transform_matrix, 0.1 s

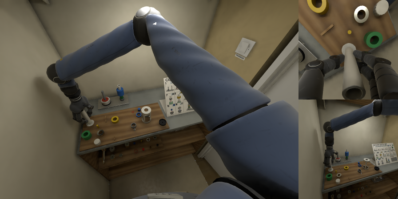R 674 309 919, 4 6 -100, -82 57 0, 17, tips 0 -20 176, 15 22 178, -15 18 177. Camera 138 -16 1541, 70 -14 -70, -19 -98 0
matrix: -0.565 -0.824 0.039 0.674 -0.822 0.566 0.060 0.309 -0.071 0.001 -0.997 0.919; gripper: 0.017; thumb: 0.000 -0.020 0.176; index: 0.015 0.022 0.178; middle: -0.015 0.018 0.177

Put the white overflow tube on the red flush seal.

matrix: -0.621 -0.783 0.040 0.699 -0.781 0.622 0.049 0.298 -0.063 -0.001 -0.998 0.951; gripper: 0.001; thumb: 0.000 -0.015 0.175; index: 0.015 0.014 0.176; middle: -0.015 0.016 0.177
